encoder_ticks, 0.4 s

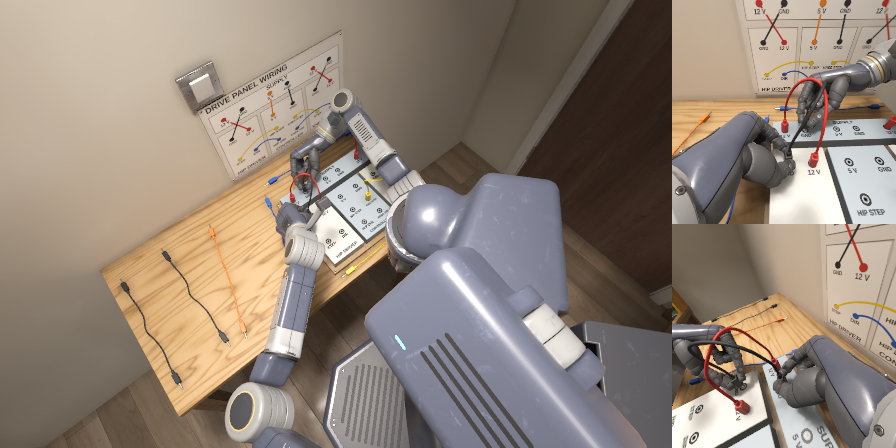R joints 84 49 -43 53 89 -106 -32, 368 -470 73, -14 76 -64, 99 16 -2, 0, tips 17 39 124, 16 59 125, 7 45 63, -10 43 56, -22 42 51. L joints -33 60 -72 61 27 -46 87, 344 -385 73, -24 -54 -81, -90 43 -2, 0, tips 16 -35 124, 18 -56 126, 6 -46 62, -10 -43 55, -22 -42 50. Torso joints 553. Base. Camera 154 71 957, 11 -44 -89, -98 -18 -3
3003,2605,1564,2651,3060,846,1683,0,17,39,124,16,59,125,7,45,63,-10,43,56,-22,42,51,1678,2731,1233,2748,2354,1526,3037,0,16,-35,124,18,-56,126,6,-46,62,-10,-43,55,-22,-42,50,553,0,0,2048

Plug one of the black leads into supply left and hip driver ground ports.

2996,2595,1561,2619,3046,858,1648,0,22,78,100,25,20,101,7,45,62,-10,43,56,-21,42,50,1674,2706,1230,2725,2334,1554,3040,0,20,-70,106,24,-20,105,6,-45,63,-10,-43,55,-22,-42,50,552,0,0,2048
